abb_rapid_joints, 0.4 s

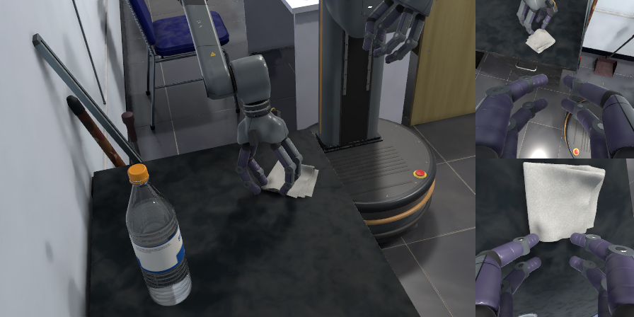R joints -18 113 -3 92 -64 51 125, 615 -499 38, 28 6 -96, 55 81 21, 50, tips 22 -34 176, 22 35 176, -22 35 176, -22 -34 176. L joints 98 32 -79 110 -80 66 -88, 446 -173 239, 12 -57 -82, -98 -20 0, 23, tips 22 21 176, 22 -21 176, -22 -21 176, -22 21 176. Torso joints 429. Camera 1479 -692 817, -78 11 -62, 21 97 -10
T_ROB_R: MoveAbsJ [-18.2,112.7,-3.3,92.4,-63.7,51.4,124.6], vmax, fine, tool0;
T_ROB_R: g_MoveTo 49.6;
T_ROB_R: Set_thumb [22.4,-34.1,176.2];
T_ROB_R: Set_index [22.1,34.7,175.9];
T_ROB_R: Set_middle [-22.1,34.5,175.9];
T_ROB_R: Set_ring [-22.1,-34.1,175.9];
T_ROB_L: MoveAbsJ [97.9,31.7,-79.4,110.4,-79.8,65.9,-88.0], vmax, fine, tool0;
T_ROB_L: g_MoveTo 22.6;
T_ROB_L: Set_thumb [22.1,21.0,175.6];
T_ROB_L: Set_index [22.1,-20.8,175.6];
T_ROB_L: Set_middle [-22.1,-20.9,175.9];
T_ROB_L: Set_ring [-22.1,20.6,176.1];
Set_torso [428.6];

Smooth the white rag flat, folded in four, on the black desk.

T_ROB_R: MoveAbsJ [-24.2,116.6,1.1,91.6,-63.6,51.4,127.2], vmax, fine, tool0;
T_ROB_R: g_MoveTo 49.7;
T_ROB_R: Set_thumb [22.4,-34.2,176.2];
T_ROB_R: Set_index [22.1,34.9,176.1];
T_ROB_R: Set_middle [-22.1,34.7,176.1];
T_ROB_R: Set_ring [-22.1,-34.3,176.2];
T_ROB_L: MoveAbsJ [97.9,31.7,-79.4,110.4,-79.8,65.8,-88.0], vmax, fine, tool0;
T_ROB_L: g_MoveTo 22.5;
T_ROB_L: Set_index [22.1,-20.9,175.5];
T_ROB_L: Set_middle [-22.1,-20.9,176.0];
T_ROB_L: Set_ring [-22.1,20.5,176.2];
